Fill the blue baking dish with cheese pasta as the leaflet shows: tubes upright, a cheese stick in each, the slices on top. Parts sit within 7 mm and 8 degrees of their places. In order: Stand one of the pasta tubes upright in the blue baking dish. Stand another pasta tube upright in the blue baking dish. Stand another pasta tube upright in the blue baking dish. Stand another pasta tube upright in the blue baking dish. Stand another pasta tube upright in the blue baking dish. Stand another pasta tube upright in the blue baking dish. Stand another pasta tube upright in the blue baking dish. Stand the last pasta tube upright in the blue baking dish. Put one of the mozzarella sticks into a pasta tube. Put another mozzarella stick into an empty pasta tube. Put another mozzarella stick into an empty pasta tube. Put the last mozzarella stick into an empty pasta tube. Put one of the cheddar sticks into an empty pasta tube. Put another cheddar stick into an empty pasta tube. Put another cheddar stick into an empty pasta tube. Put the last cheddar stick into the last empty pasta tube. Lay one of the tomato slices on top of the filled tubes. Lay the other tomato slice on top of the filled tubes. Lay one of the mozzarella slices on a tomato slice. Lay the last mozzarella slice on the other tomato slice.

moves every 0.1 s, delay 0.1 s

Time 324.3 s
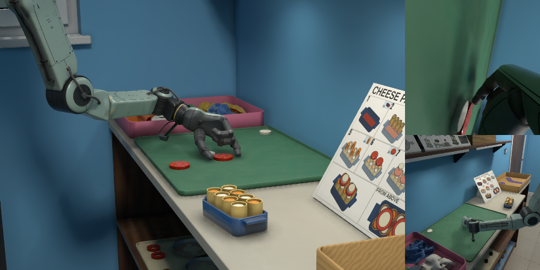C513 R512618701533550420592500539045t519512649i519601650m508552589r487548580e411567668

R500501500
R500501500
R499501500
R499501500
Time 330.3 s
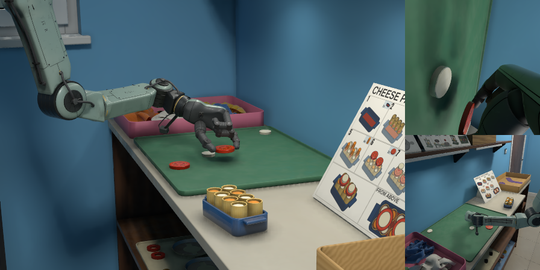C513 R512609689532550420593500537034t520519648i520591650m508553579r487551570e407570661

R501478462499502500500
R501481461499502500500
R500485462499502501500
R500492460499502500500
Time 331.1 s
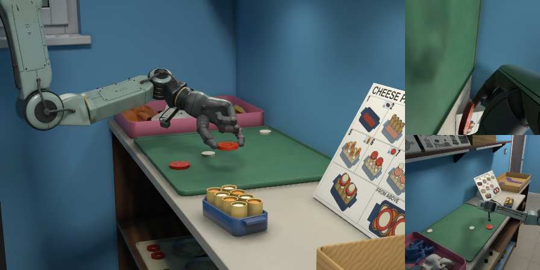C513 R513599654527550418595502532034t519519648i520591650m508553579r487551570e396573646

R501500458500502500500
R501500458500502500500
R501501457499502500500
R501500458499502500500
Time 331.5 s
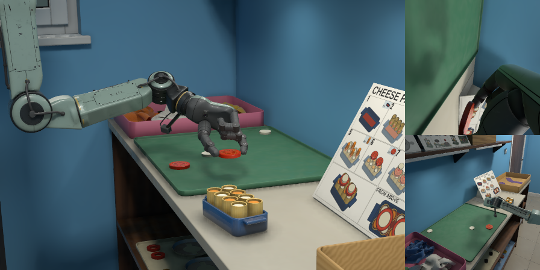C513 R513599634524551417596502529034t519519648i520591650m508553579r487551570e391573642

R501499459500502500500
R501501458500502500500
R501502456499502500500
R502501456499502500500
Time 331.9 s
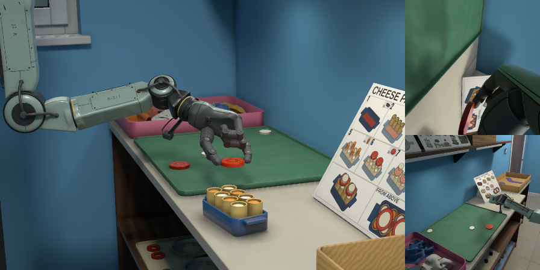C513 R514600615521551416597503526034t519519648i520591650m508553579r487551570e389573642

R502499457
R502498458500502500500
R501499458
R501500458499502500500
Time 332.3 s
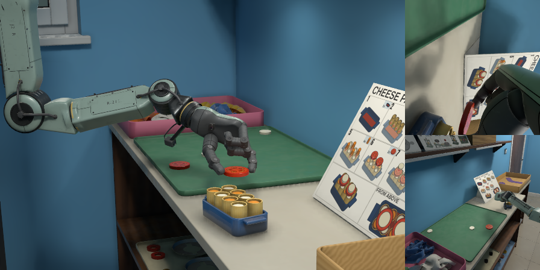C513 R516599596518551416597503523034t519519648i520591650m508553579r487551570e390573642

R501500459499502500500
R501499462500502500500
R500498466500502500500
R500499470
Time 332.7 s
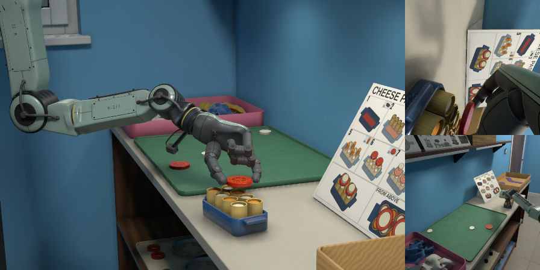C513 R516599578516550415598503520034t519519648i520591650m508553579r487551570e395573641

R500500475499501500500
R501502482
R501506488500501500500t499506500
R501508494
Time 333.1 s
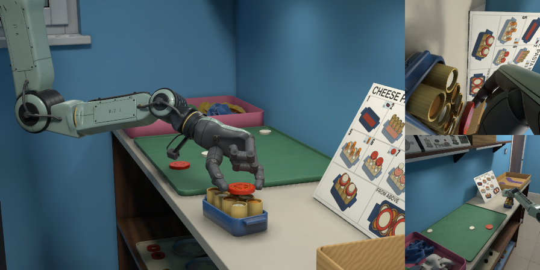C513 R517600568515550415598504519034t519519648i520591650m508553579r487551570e399573639

R500508499
R500504501
hold
R500500500
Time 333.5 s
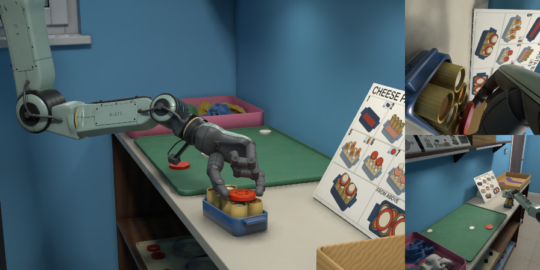C513 R517603567514550415598503518034t519519649i520591650m508553579r487551570e399573638

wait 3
R500501500
R500501500500500499500
R499501500
R499502500500500499500
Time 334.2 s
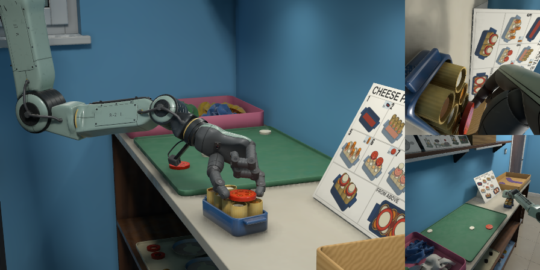C513 R517603567515550415598503518034t518519649i520591650m508553579r487551570e399573638

hold
R500501500
R500501500
hold
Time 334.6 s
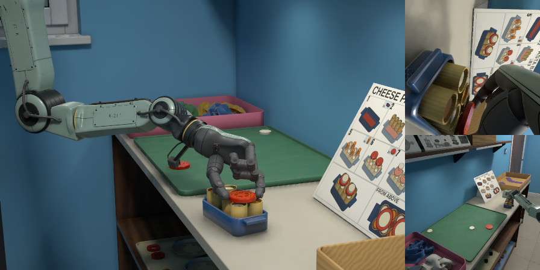C513 R517604567515550415598502518034t518519649i520591650m508553579r487551570e399573638

R499501500
hold
R500501500
hold
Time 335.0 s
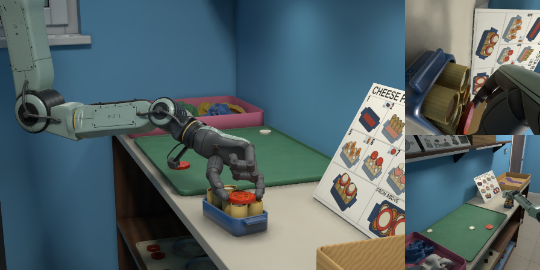C513 R517604567515550415598502518034t518519649i520591650m508553579r487551570e399573638

R500501500
hold
R500501500
R500500500
hold
Rt501506499
hold
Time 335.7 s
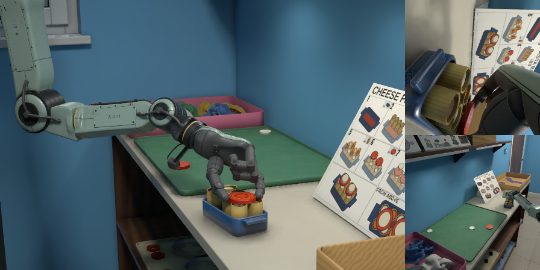C513 R517604566515550415598502518034t518519649i519591650m508553579r487551570e399573638

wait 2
Rt500503500i500497500
Rt500501500i500499500
Rt500499500i500501500
hold
Rt500499500i500501500
Rt500499500i500501500
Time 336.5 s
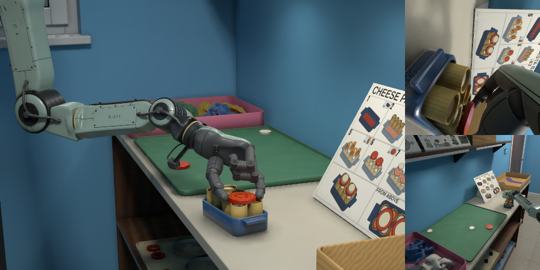C513 R517604566515550415598502518036t519518649i519593650m508553579r487551570e399573638

Rt500495500i500505500
Rt501493500i501509500m500499505r500499504
Rt501495500i501510500m500500507r500499506
Ri501507500m500500507r500499507
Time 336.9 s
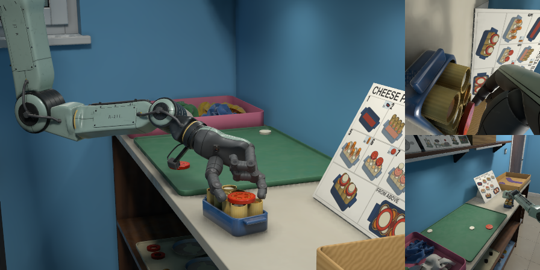C513 R517604566515550415598502518044t519513649i520599650m508552582r487550572e399573638

Ri500501500m500500505r500499506
Ri500498500
Rm500500502
hold
hold
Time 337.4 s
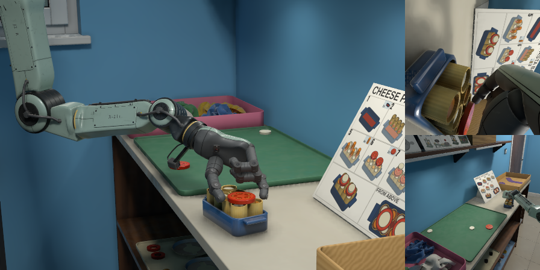C513 R517604566515550415598502518046t519511649i520601650m508552589r487549579e399573638

R500494500
R500489501
R498486504
R496485510500501499500
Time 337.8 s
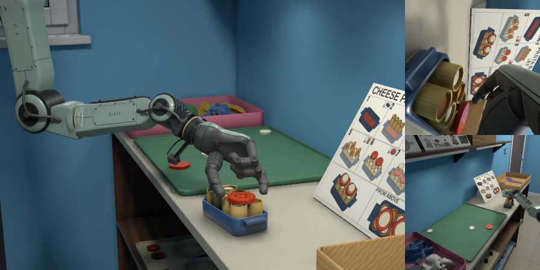C513 R517601567515550415598502518046t519511649i520601650m508553589r487549579e399573638

R493491522500502499500
R491498533500503500500
R489501540500504500500
R488501542500504500500
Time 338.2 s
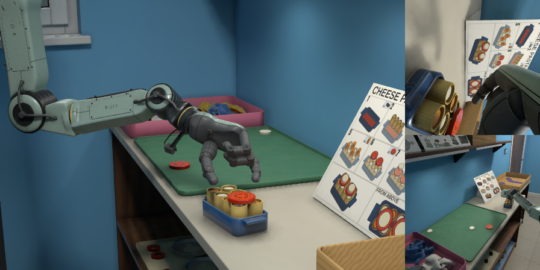C513 R513598578513550414599501515046t519511649i520601650m508553589r487549579e394573641

R488501542500504500500
R489500542500504500500
R488501543500503500500
R488502543500503500500
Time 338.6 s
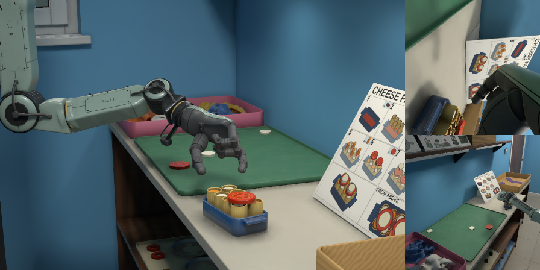C513 R507598597508550414600500509046t519511649i520601650m508553589r487549579e387573642

R488502543500504500500
R489501543500504500500
R488502542501504501500
R488502540501504501500
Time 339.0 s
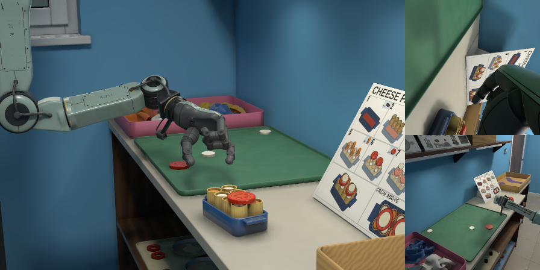C513 R500599616504549413600500504046t519511649i520601650m508553589r487549579e384573641

R488502541500504500500
R488502542500504500500
R488501542501505501500
R488501542501505501500
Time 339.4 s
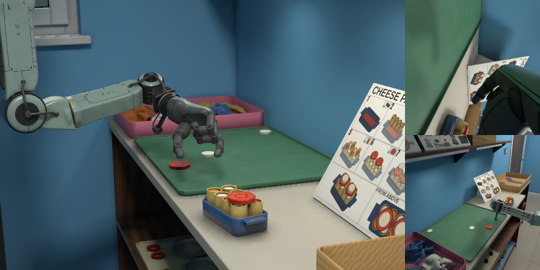C513 R494599634500549413600499499046t519511649i520601650m508553589r487549579e387573641

R490504543500505501500
R491508543500505501500
R492509544501505501500
R493508544501505501500
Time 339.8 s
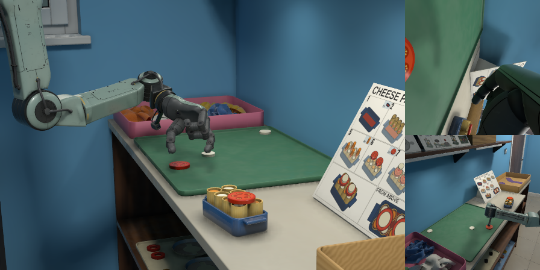C513 R489601653494549413600499492046t519511649i520601650m508553589r487549579e395573646

R493508544501505502500
R492508543501506502500
R493507539501505501500
R494506535501504501500
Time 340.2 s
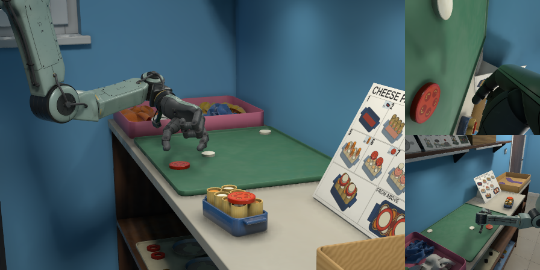C513 R484605672487550414599499485046t519511649i520601650m508553589r487549579e403571657

R495509526501504501500
R497512518
R499515509
R499515502
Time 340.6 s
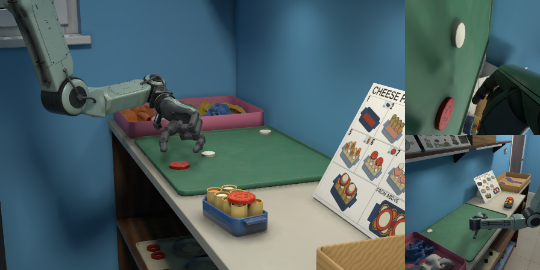C513 R482609683483550415598500481046t519511649i520601650m508553589r487549579e408569666

R499513499
R499510499
R500505500
hold
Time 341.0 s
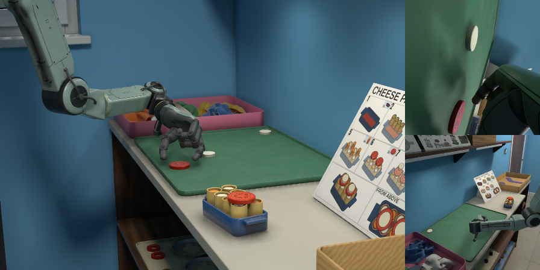C513 R482614682483550415598500481046t519511649i520601650m508553589r487549579e409568667

hold
R500500499
hold
hold
hold
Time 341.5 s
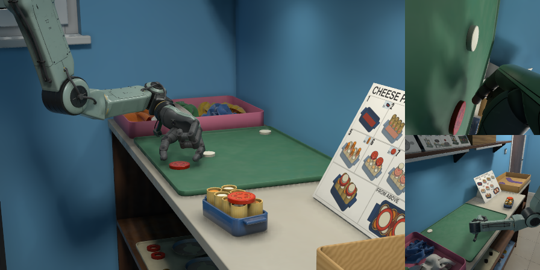C513 R482614682483550415598500481046t519511649i520601650m508553589r487549579e409568667

R500502500
R500504500
R500504500
R500505499
R500505499
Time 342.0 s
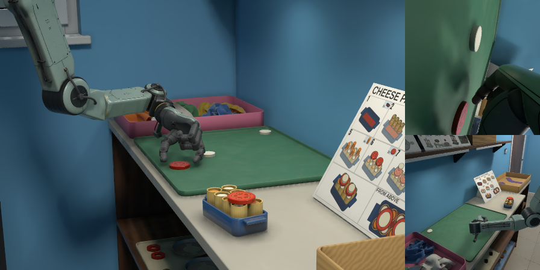C513 R482616682483550415598500481046t519511649i520601650m508553589r487549579e409568667

R500505500
R500504501
R500503500
R500502500
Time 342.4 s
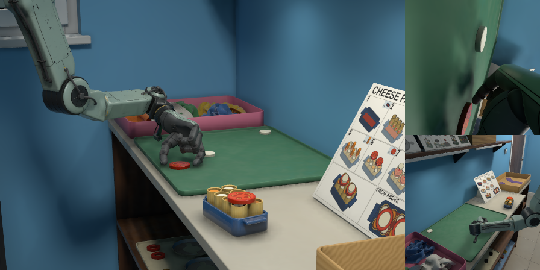C513 R482618682483550415598500481046t519511649i520601650m508553589r487549579e409568667

hold
R500501500
R500501499
R500501499
R500502500
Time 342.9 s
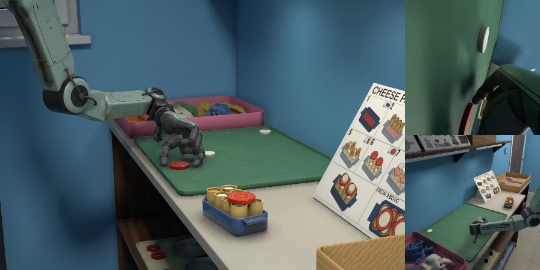C513 R482619682483550415598500481046t519511649i520601650m508553589r487549579e409568667

R500500500
Ri500499500
hold
hold
hold
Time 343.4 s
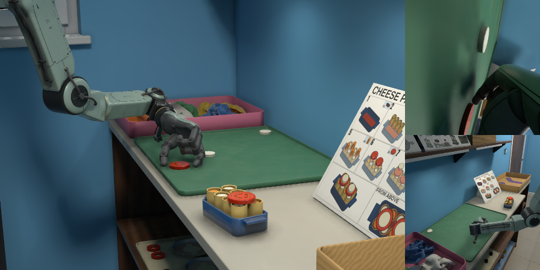C513 R482619682483550415598500481046t519511649i519600650m508553589r487549579e409568667

hold
Rt500502500i500498500
Rt500505500i500494500
R500501500499501499500
R500502500499501498500t500505500i500495500
R500503500t501505500i500495500
R500502500
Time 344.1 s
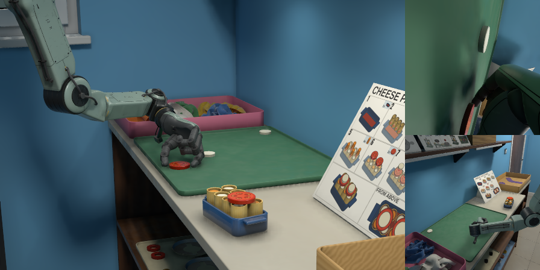C513 R482619682483550415598499480040t517515648i519595650m508553589r487549579e410568668

Ri501495500
Rt503504500i501495500
Rt503504500
R500502500t503500500i501499500
Rt503503500i501496500m500500499
Rt503505500i501494500m500500496r500500496
hold
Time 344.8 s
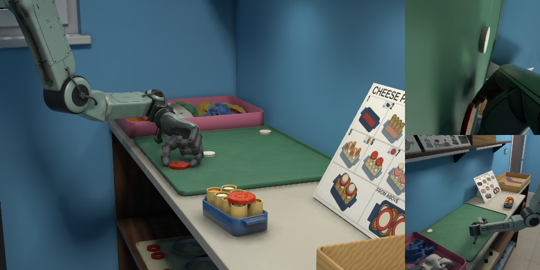C513 R482619682483549415598498480035t516518648i519592650m508553589r487549579e410568668

Rt503506500i501493500m500500496
Rt503506500m500500496r500500497
hold
Rt503506500i501492499m500500496r500500497
